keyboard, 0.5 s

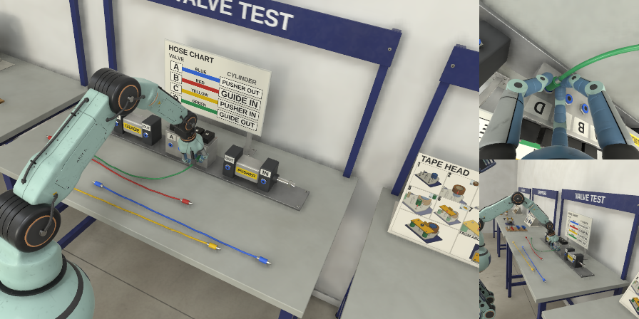R -67 965 1263, 18 92 35, -94 6 32, 8, tips 0 -19 148, 8 5 146, -5 5 144. Base. Camera 1032, 6 60 80, 99 -11 0

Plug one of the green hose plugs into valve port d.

> a4 s6 x3
